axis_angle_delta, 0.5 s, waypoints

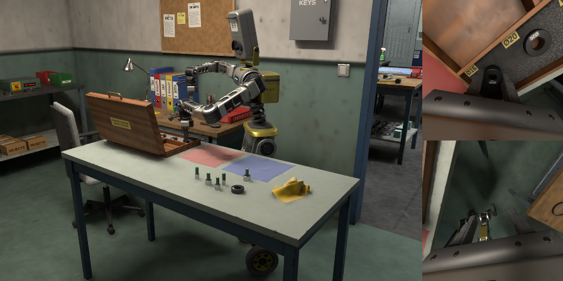R 358 -297 172, 1 1 -100, -9 -100 -1, 68. L 419 67 38, 0 1 -100, -13 -99 0, 36. Base. Camera 518 2114 680, -11 -95 -30, -99 12 -1

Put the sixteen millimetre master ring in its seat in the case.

right position: 0.0 0.0 0.0
left position: 0.4 0.0 0.2; rotation: 0.01 1.00 0.00 6.6; gripper: 0.1
base: 0.0 0.0 0.0
